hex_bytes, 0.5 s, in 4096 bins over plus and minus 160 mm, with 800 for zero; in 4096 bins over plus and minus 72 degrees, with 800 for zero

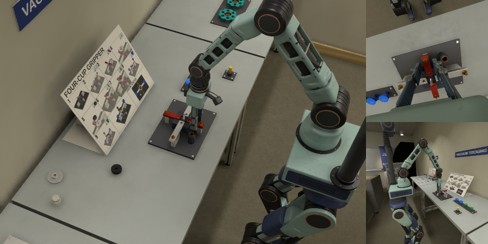R 98 1352 1164, 0 100 0, -38 0 -92, 36. Base. Camera 1424, 3 76 65, 100 -4 0

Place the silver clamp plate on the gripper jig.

7FF8006F9800800800BD6800800800
